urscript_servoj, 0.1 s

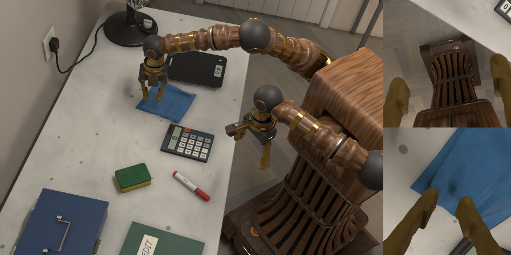R joints 130 2 -43 80 35 -63 75, 490 -469 797, -1 0 -100, -82 57 0, 24. L joints 120 1 86 75 119 95 -106, 425 -62 920, 0 0 -100, 0 -100 0, 100. Torso joints 166. Camera 1096 444 1965, -42 -48 -77, -82 56 10
servoj([2.2703, 0.0300, -0.7535, 1.3880, 0.6095, -1.1003, 1.3116]) # right
rq_move(193) # right
servoj([2.0988, 0.0159, 1.5054, 1.3022, 2.0769, 1.6552, -1.8513]) # left
rq_move(0) # left
set_torso([0.166])

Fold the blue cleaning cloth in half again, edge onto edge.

servoj([2.1624, 0.0390, -0.8060, 1.2097, 0.6882, -1.1928, 1.6801]) # right
servoj([2.0987, 0.0158, 1.5055, 1.3016, 2.0777, 1.6561, -1.8516]) # left
